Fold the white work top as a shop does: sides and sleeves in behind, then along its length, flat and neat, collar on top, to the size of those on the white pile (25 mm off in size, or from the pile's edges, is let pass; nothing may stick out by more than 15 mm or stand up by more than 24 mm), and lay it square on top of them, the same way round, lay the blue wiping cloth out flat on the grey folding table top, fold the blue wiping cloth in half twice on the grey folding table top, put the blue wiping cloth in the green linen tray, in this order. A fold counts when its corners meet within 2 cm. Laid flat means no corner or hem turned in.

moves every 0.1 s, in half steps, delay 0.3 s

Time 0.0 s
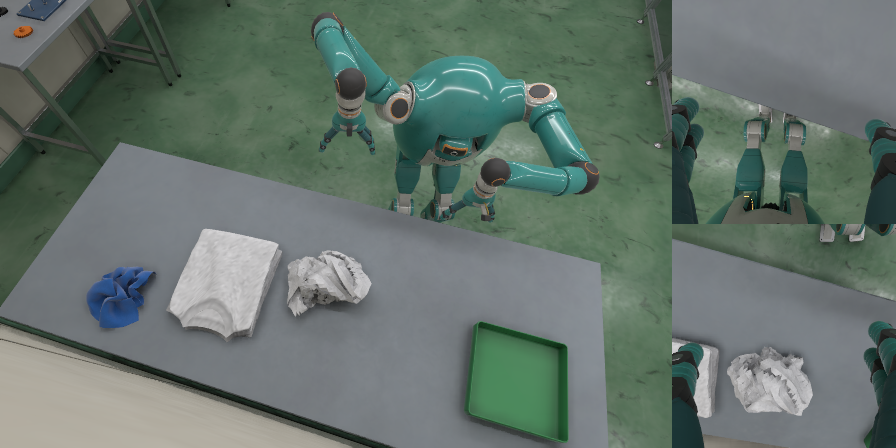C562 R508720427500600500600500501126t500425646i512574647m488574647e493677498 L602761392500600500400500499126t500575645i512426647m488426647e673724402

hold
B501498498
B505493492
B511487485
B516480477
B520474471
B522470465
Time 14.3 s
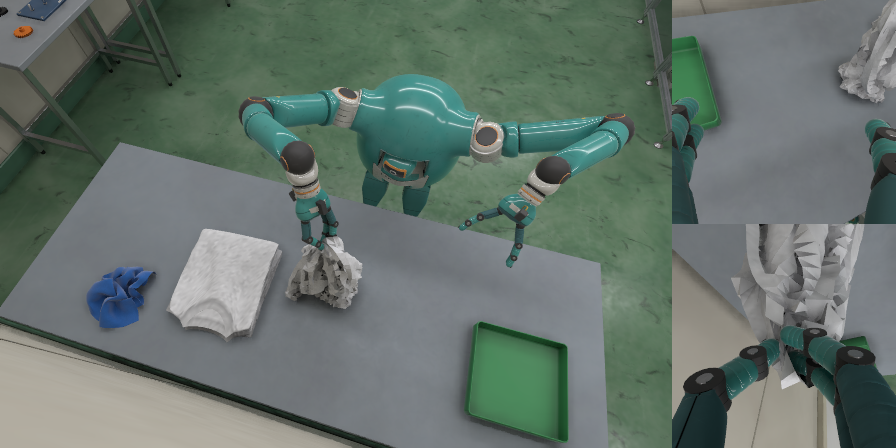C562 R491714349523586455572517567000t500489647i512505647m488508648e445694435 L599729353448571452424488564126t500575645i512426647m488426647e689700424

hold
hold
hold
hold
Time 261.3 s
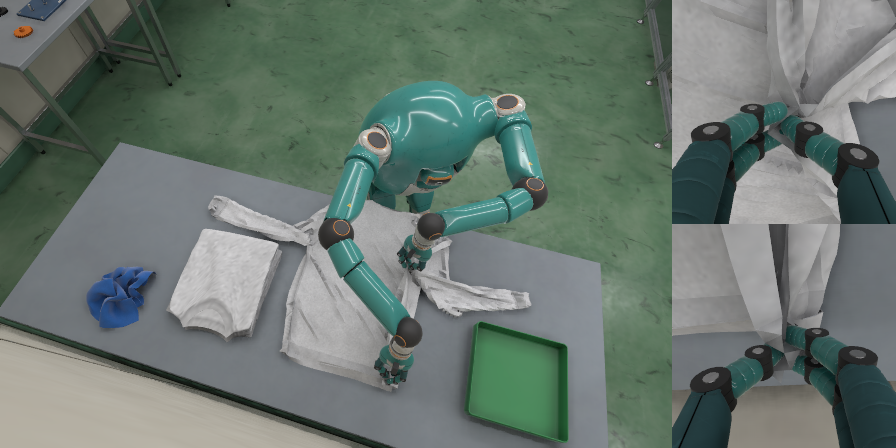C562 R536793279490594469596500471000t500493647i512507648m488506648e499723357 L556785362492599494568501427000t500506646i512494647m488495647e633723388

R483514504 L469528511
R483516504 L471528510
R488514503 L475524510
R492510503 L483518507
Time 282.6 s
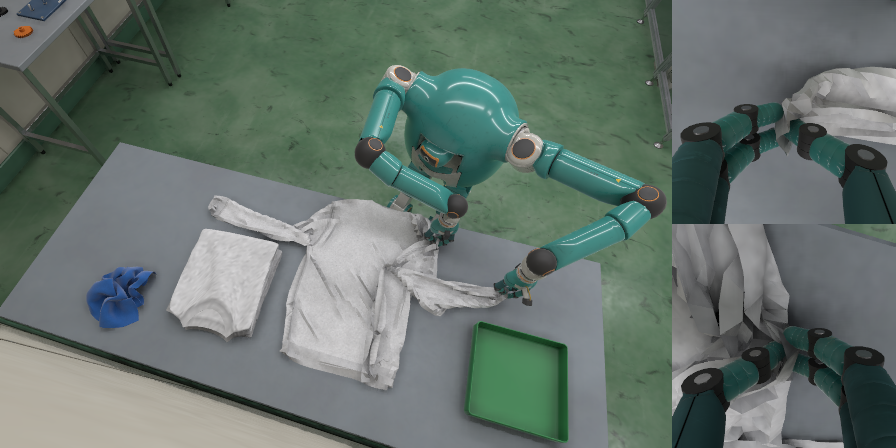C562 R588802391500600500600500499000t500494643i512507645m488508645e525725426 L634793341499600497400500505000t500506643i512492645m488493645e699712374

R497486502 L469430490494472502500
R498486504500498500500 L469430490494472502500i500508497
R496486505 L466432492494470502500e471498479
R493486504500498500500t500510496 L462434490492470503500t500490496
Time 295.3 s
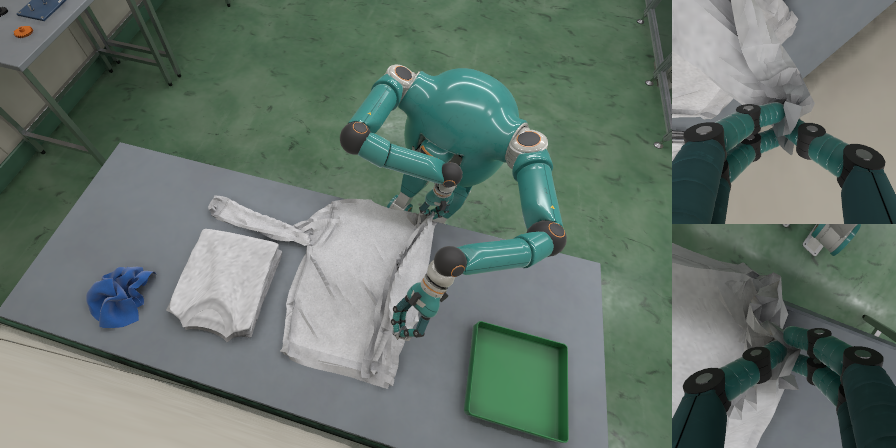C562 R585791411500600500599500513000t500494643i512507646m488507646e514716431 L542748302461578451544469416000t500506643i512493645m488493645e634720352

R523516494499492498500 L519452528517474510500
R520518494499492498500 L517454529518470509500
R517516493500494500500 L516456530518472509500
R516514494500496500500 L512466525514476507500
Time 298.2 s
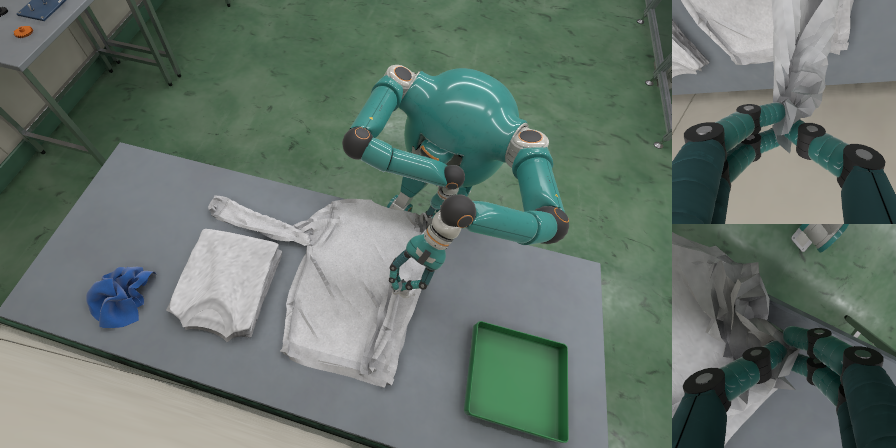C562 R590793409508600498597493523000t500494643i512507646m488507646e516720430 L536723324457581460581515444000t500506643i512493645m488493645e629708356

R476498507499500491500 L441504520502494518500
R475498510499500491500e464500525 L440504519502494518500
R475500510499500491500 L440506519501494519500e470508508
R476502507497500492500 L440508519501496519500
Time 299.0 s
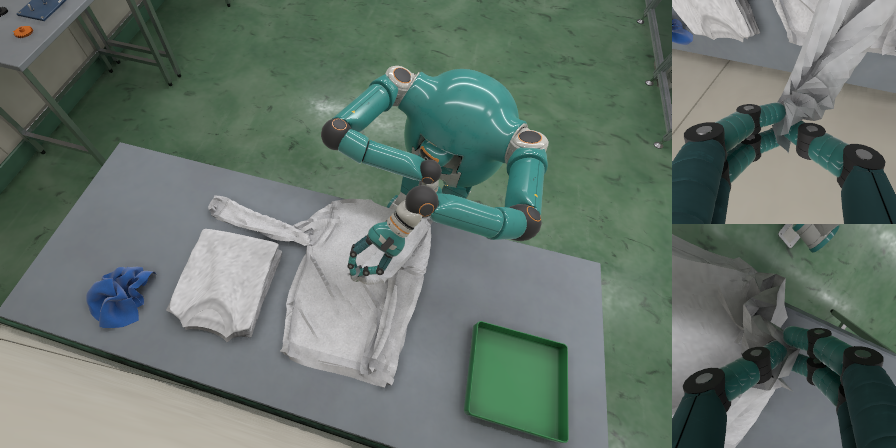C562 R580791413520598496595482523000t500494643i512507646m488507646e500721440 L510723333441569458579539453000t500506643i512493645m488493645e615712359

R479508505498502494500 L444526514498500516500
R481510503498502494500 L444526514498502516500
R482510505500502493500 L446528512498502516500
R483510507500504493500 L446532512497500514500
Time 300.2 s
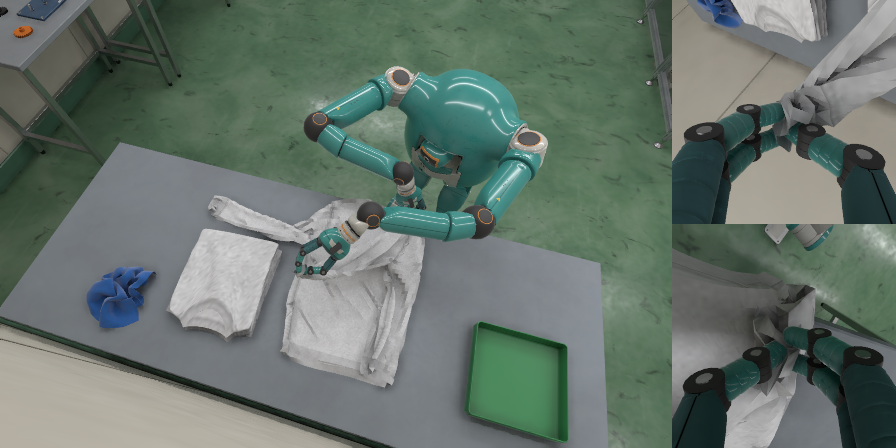C562 R569797415532595494593470519000t500494643i512507646m488507646e486729454 L475743341423548457564558449000t500506643i512493645m488493645e594728369

R497502499499500498500 L488514503
L497502499498500501500
hold
hold
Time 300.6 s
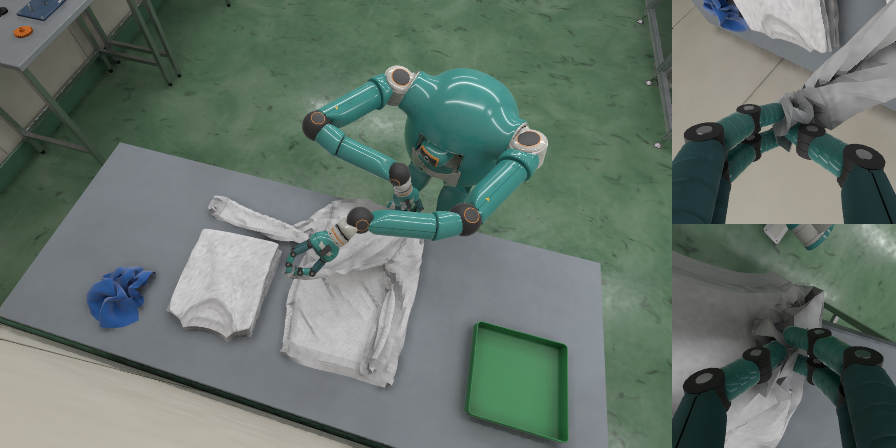C562 R567799416533594494593469517000t500494643i512507646m488507646e485730456 L468750344421545458561559448000t500506643i512493645m488493645e589734374

hold
hold
hold
hold
hold
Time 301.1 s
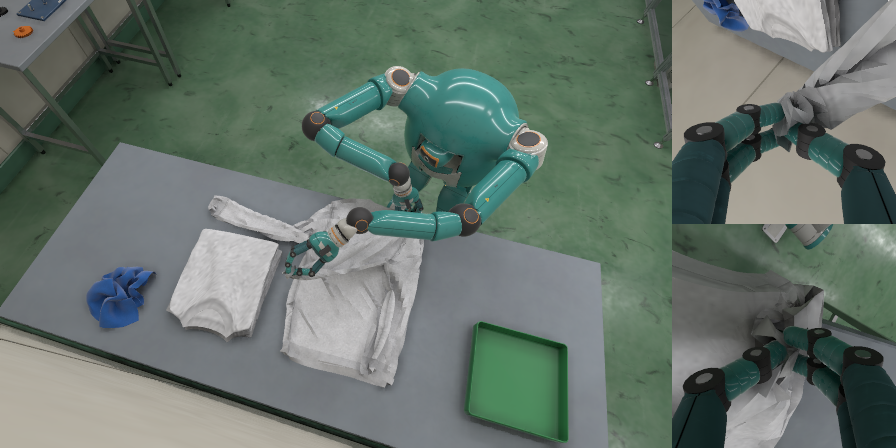C562 R567799416533594493593468517000t500494643i512507646m488507646e484730457 L468750343421544458561559447000t500506643i512493645m488493645e588735374

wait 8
R500500500501500502500 L499500503
R500498500503500508500t500508496i500492496m500492496
R498498501503500515500t500501500i500498499m500498499 L499502506
R498496501503502519500t500488502i500510501m500510501 L501504509e499514503
R497492502505502521500t500492502i500506501m500506501 L499506513
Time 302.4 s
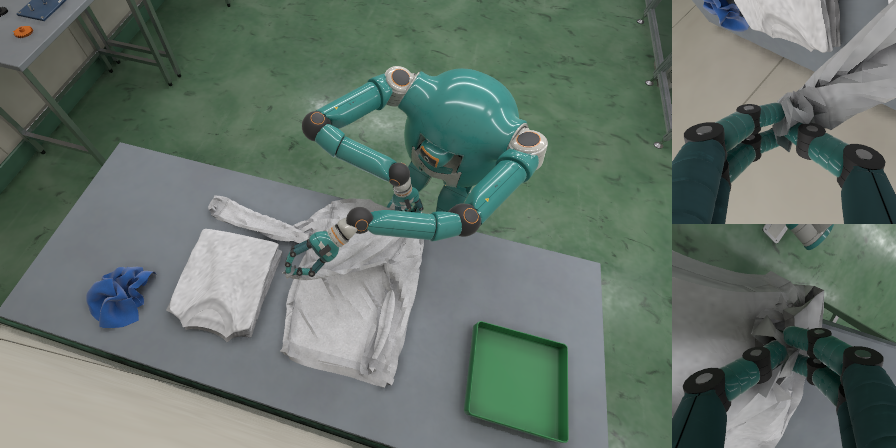C562 R567799416532594494594469517000t500494643i512507646m488507646e484730456 L468750344421544458561559447000t500506643i512493645m488493645e588735374

R492488503505500518500t500483502i500514501m500514501 L499506513e498518504
R489484505503500515500t500495500i500505500m500505500 L500506514
R486472507502500511500t500490500i500510500m500510500 L498506516e498518504
R481462511501500509500t500486500i500514500m500515500 L498504516
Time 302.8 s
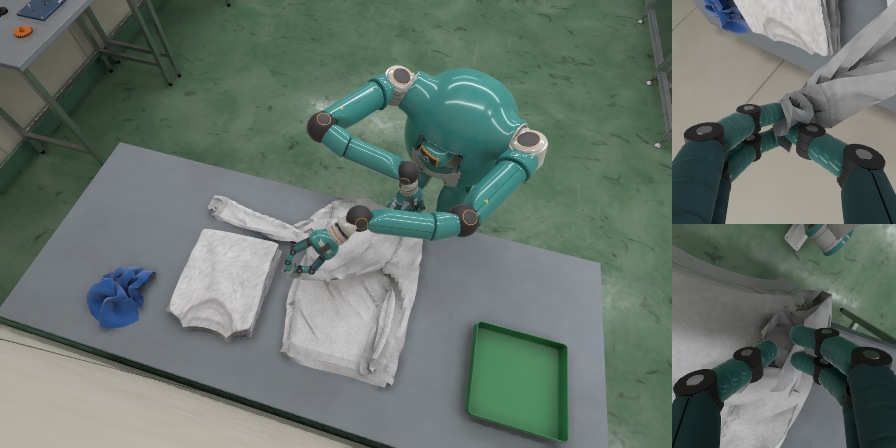C562 R566797416519598496597482516011t500485645i512514646m488514647e489726451 L468751346421544458561559447000t500506643i512493645m488493645e588737375

R471458515503500508500t500487500i500513500m500513500 L497508517
R460456515503502508500 L498506516500502500500
R448464516503502508500 L497508514502504499500
R439472517502504506500e471474551 L498506511
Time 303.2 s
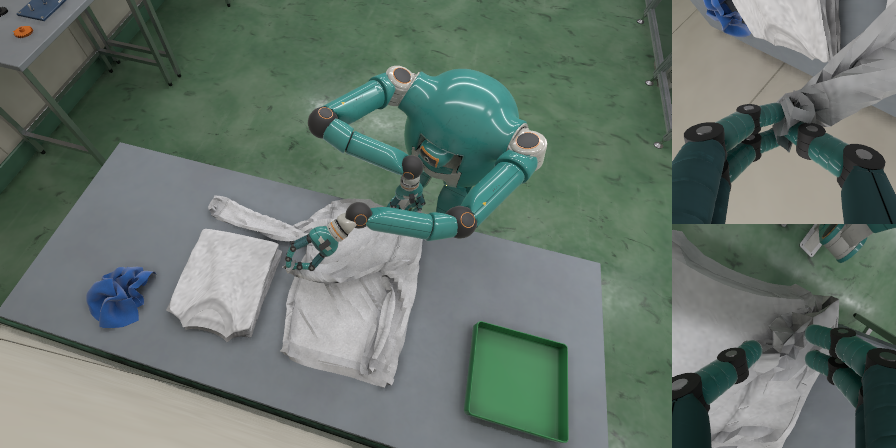C562 R562791418511599498598490516040t500471646i512527647m488528647e490720450 L468752349421544458561559447000t500506643i512493645m488493645e588741375

R433478519501504504500 L496506512502504499500
R430482518502504503500 L498504511502504499500
R429482516502504503500 L497502509502504499500
R427484518501506504500 L497506509502504499500
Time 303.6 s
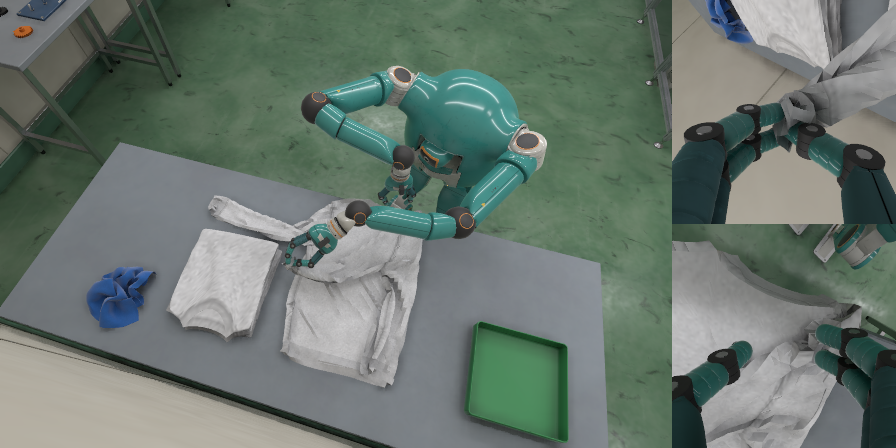C562 R551784421506600499599494513050t500466645i512533647m488533647e485714459 L467754352420545460560559446000t500506643i512493645m488493645e587742376

R426486519501506504500e480486567 L498508511502504499500
R426486519503504505500 L498506511
R427484518503504505500 L498506511502504499500
R431488520501506504500 L498512511
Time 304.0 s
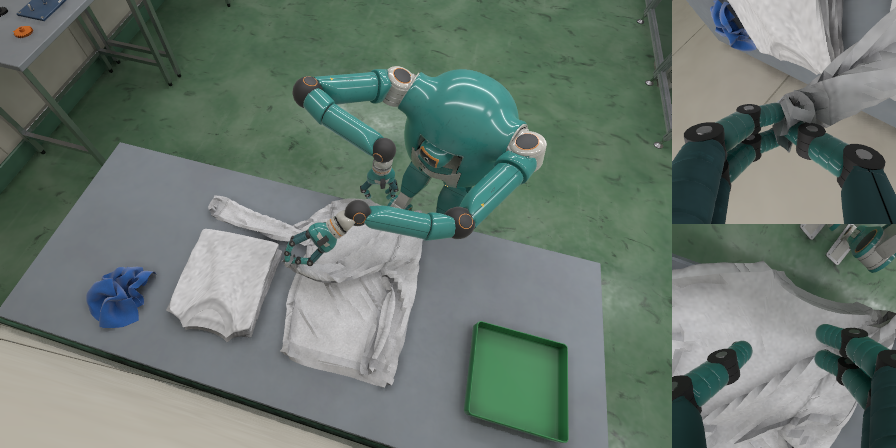C562 R535780425504600499599496509050t500466645i512533647m488533647e478712473 L467755354419546463559559445000t500506643i512493645m488493645e587743376

R442486515 L497504509502504499500
R456490510499502503500
R477494506 L499500503
hold
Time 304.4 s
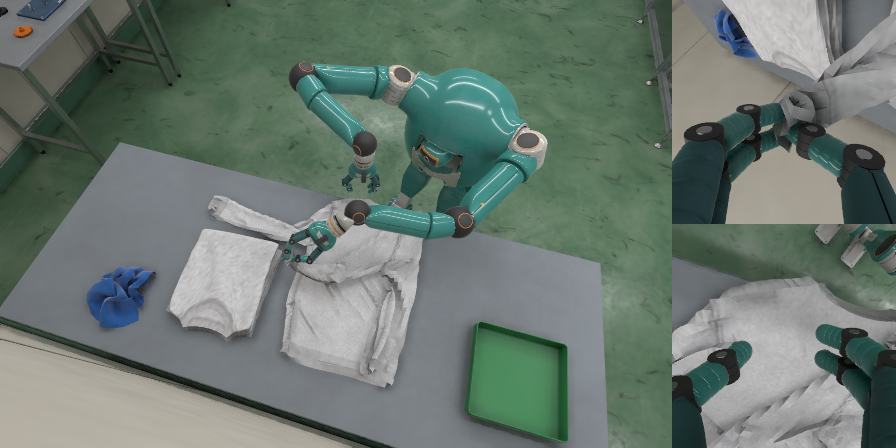C562 R520777429501600500600499506050t500466645i512533647m488533647e474710487 L466756357419547465558559444000t500506643i512493645m488493645e587743377

R500500500
hold
hold
hold
hold
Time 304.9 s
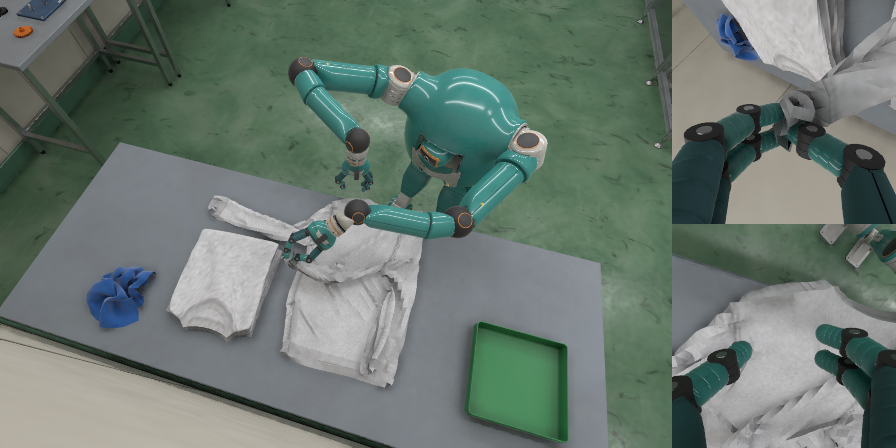C562 R515776430500600500600500505050t500466645i512533647m488533647e474709492 L466756357419547466558559444000t500506643i512493645m488493645e587743377

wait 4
B501500500
B508503500
B521509500
B533514501
B538516501
B533513500
B518507500
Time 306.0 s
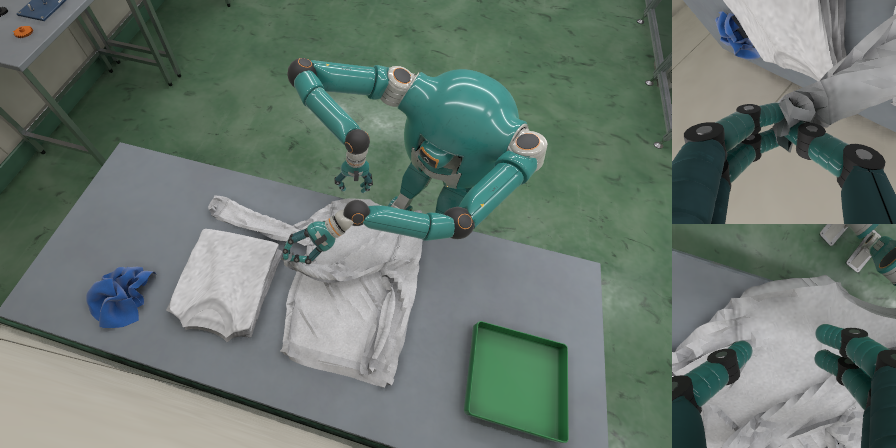C562 R515775427500600499600500505050t500466645i512533647m488533647e473709488 L465755355419547466558559444000t500506643i512493645m488493645e586743373

R501498509500500500500
hold
hold
hold
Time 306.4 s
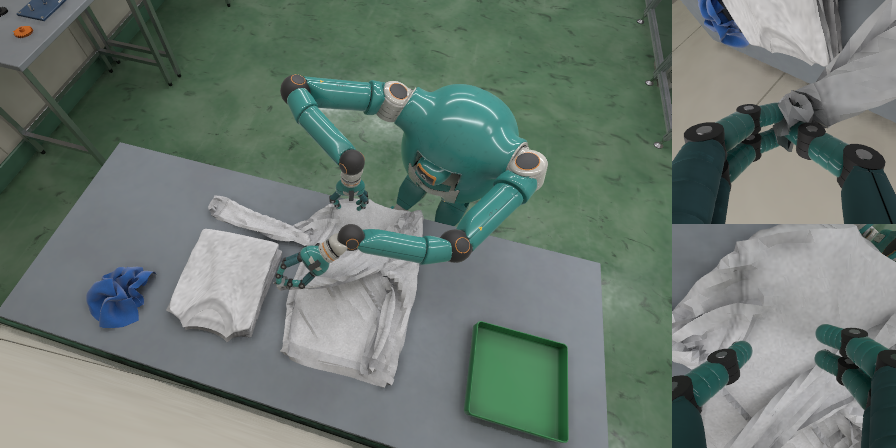C562 R510776411500600500600500506050t500466645i512533647m488533647e469709474 L461757338419548466558560445000t500506643i512493645m488493645e582743359

hold
hold
R501498502
hold
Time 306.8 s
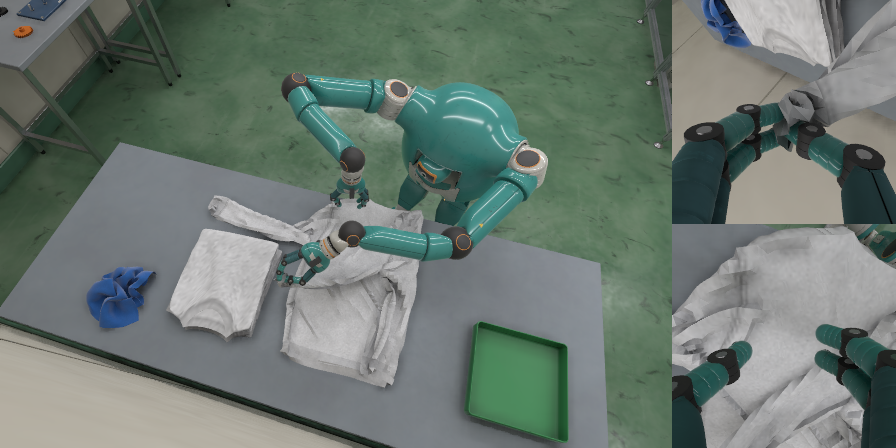C562 R511776413500600500600500506050t500466645i512533647m488533647e469710474 L462756340419547466558559444000t500506643i512493645m488493645e583743360

hold
hold
hold
hold
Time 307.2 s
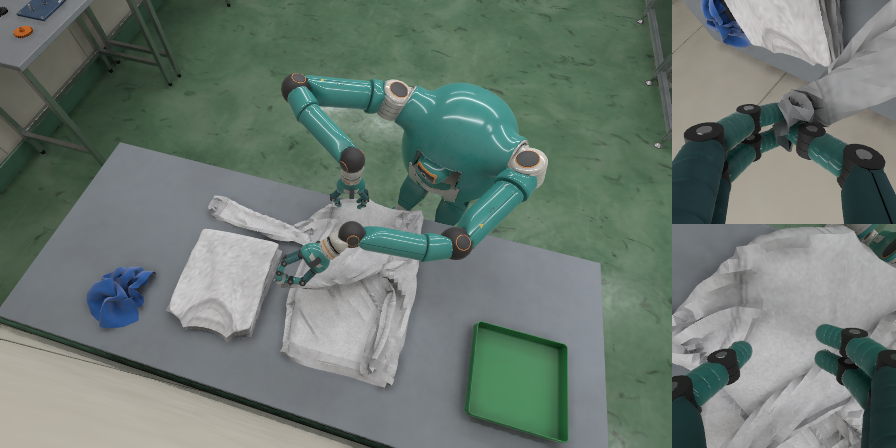C562 R511776413500600500600500506050t500466645i512533647m488533647e469709474 L462756340419547466558559444000t500506643i512493645m488493645e583743360

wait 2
L504504492497502495500
L508508483492506491500
L513512472486508486500
L518516466482510481500
L520516462480512477500
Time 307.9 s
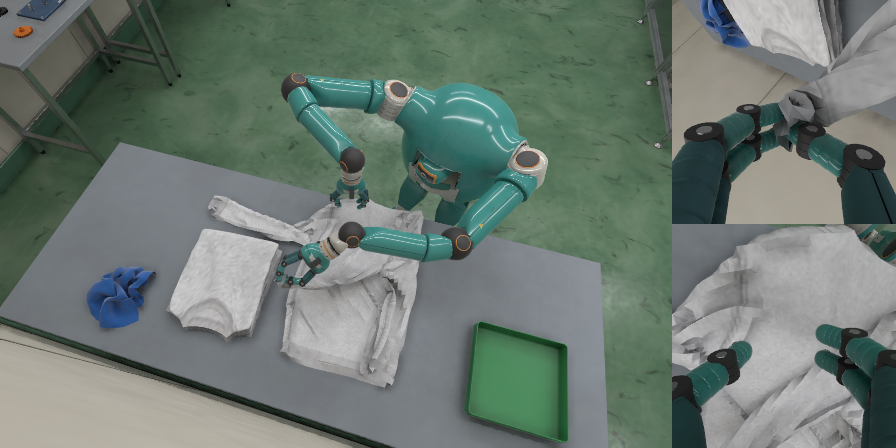C562 R511776413500600500600500506050t500466645i512533647m488533647e469709474 L462757339419548466558558443000t500506643i512493645m488493645e583743359

L519518463480514477500
L519518463480512477500
L519520463480512477500
L520520465480512477500
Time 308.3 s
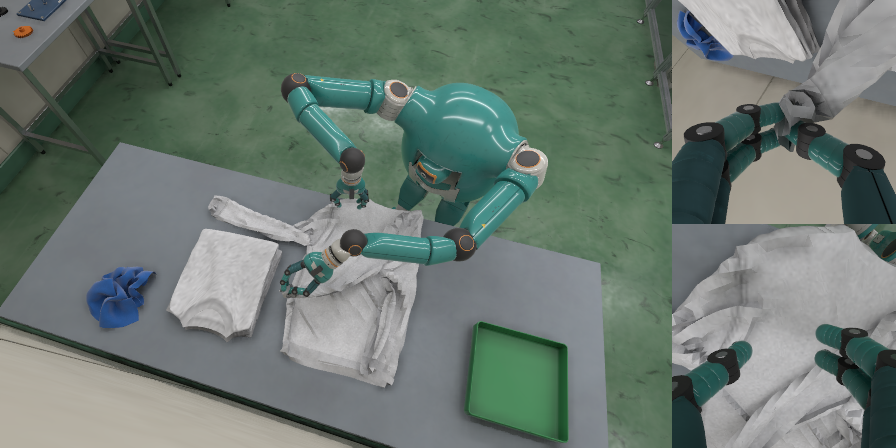C562 R511776413500600500600500506050t500466645i512533647m488533647e469709474 L466760333423554465560542433000t500506643i512493645m488493645e584740358

L520520465481512479500
L520522462483514478500
L525526462483516478500
L526526463484516480500
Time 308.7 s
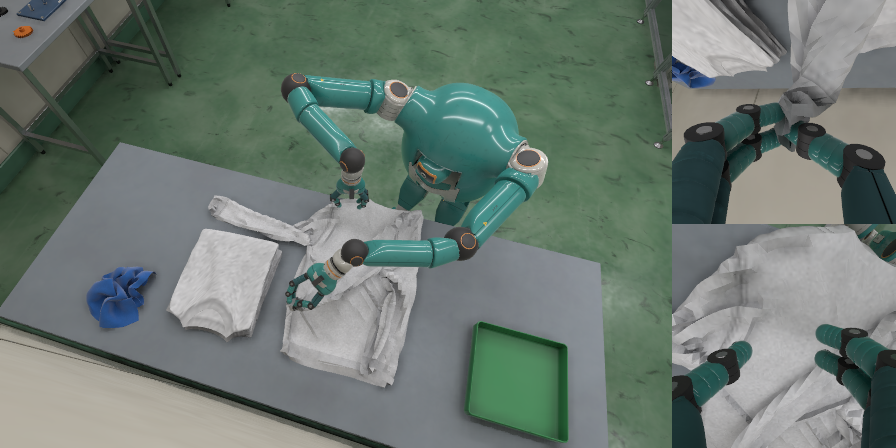C562 R511776413500600500600500506050t500466645i512533647m488533647e469710474 L470764325430561464559521422000t500506643i512493645m488493645e584737357

L528528462484516480500
L530528463484518480500
L530530463483518478500
L530530463483518478500
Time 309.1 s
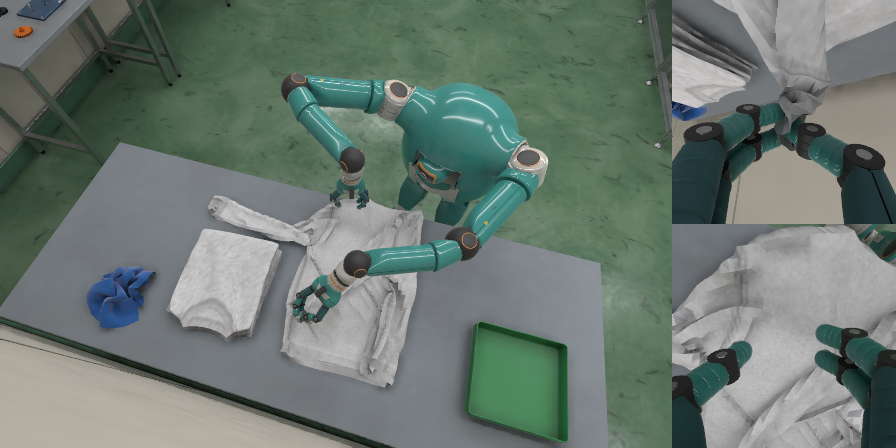C562 R511776413500600500600500506050t500466645i512533647m488533647e469710474 L475770317436567463552502414000t500506643i512493645m488494645e585737356

L529530468484518480500
L530534470488514482500
L530538473490512485500
L531542474491510487500
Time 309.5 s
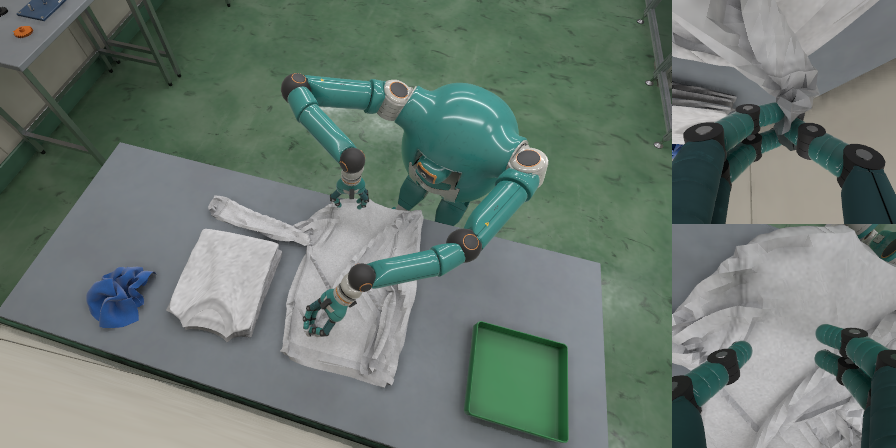C562 R511776413500600500600500506050t500466645i512533647m488533647e469709474 L482776309442572463538484409000t500506643i512493645m488494645e586737355

L532542476492510488500
L529540478492510488500
L529540478491510487500
L523534480492508488500
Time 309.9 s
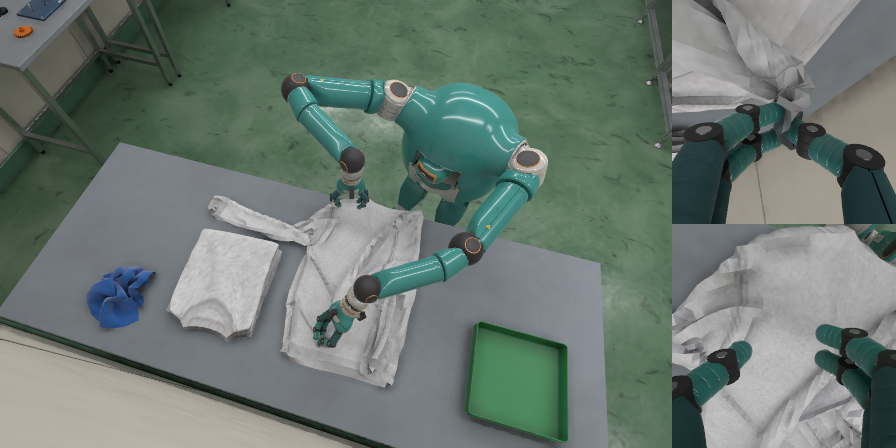C562 R511776413500600500600500506050t500466645i512533647m488533647e469709474 L489784303447576462527472408000t500506643i512492645m488494645e588740354

L517524486496506493500
L510512493498504497500
L505504497
hold
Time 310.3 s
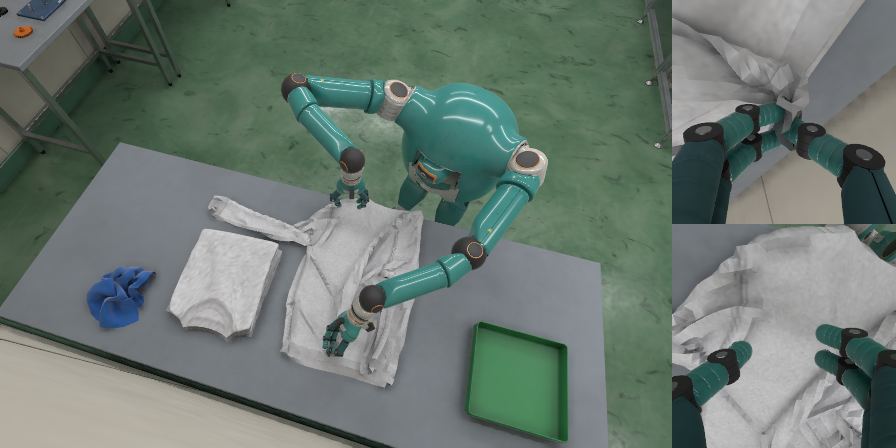C562 R511776413500600500600500506050t500466645i512533647m488533647e469710474 L495792298451578461517465408000t500506643i512492645m488494645e591743352

hold
hold
hold
hold
hold
